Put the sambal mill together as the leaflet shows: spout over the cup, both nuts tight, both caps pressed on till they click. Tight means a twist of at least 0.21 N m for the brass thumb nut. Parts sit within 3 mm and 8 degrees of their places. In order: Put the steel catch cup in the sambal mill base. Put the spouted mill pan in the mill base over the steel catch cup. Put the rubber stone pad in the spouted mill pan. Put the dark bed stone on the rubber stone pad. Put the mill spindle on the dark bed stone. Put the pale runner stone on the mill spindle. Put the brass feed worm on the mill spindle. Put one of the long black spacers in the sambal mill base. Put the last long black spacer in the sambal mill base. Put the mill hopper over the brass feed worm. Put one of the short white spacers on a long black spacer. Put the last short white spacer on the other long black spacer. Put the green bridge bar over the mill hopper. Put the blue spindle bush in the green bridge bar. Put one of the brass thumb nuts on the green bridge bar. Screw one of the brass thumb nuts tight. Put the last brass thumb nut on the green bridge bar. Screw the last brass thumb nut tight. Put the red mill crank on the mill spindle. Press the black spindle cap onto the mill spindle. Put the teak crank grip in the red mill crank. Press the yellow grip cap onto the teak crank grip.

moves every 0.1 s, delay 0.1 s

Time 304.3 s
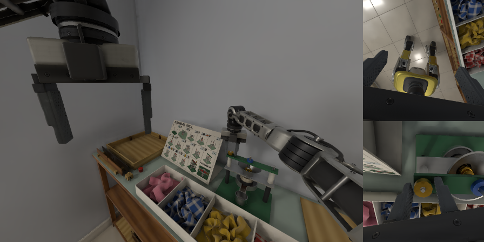C518 R562587387500600500596500470035e577543317 L470521297500600500595500530110e415500265

R500500500500449500500
R500500500500449500500
R500500500500449500500
R500500500500449500500
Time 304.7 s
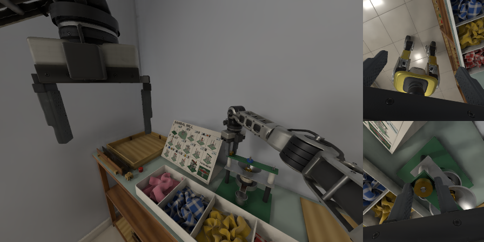C518 R562587387500600500588500547035e578542317 L470521297500600500595500531110e415500265

R500500500500449500500
R500500500500449500500
R500500500500449500500
R500500500499449500500
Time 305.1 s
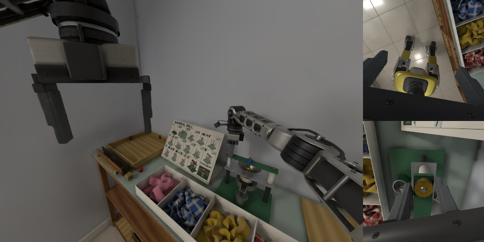C518 R562587387500600500530500595035e578542317 L470521297500600500595500531110e415500265

R500500500499449500500
R500500500500449500500
R500500500500449500500
R500500500500448500500
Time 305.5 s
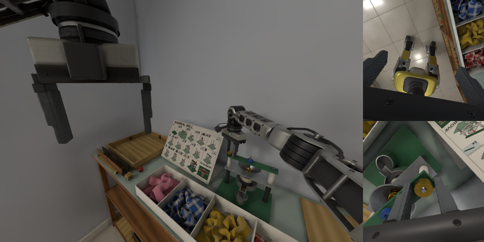C518 R562587387500600500454500589035e577541317 L470521297500600500595500531110e415500265

R500500500500448500500
R500500500500453500500
R500500500500471500500
R500500500500490500500
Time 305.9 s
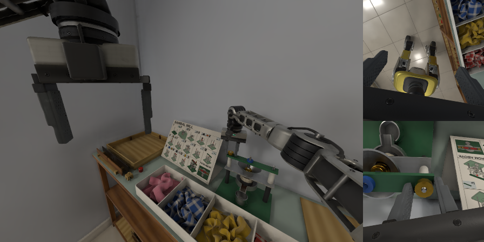C518 R562587387500600500405500532035e578541317 L470521297500600500595500530110e415500265

hold
R500499500500500500465
hold
R500500500
